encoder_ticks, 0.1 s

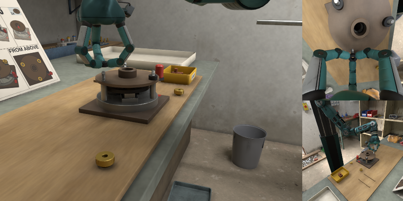R joints -50 30 81 -39 -97 -115, 439 317 117, 0 0 -100, -90 43 0, 16, tips 0 -16 136, 15 8 136, -13 8 135. Torso joints 794. Base. Camera 21 681 237, 58 -74 -34, -78 -62 2
1483,2384,2970,1607,948,745,16,0,-16,136,15,8,136,-13,8,135,794,0,0,2048

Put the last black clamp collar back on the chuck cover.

1484,2385,2956,1608,959,754,1,0,-11,133,8,2,131,-7,3,130,794,0,0,2048
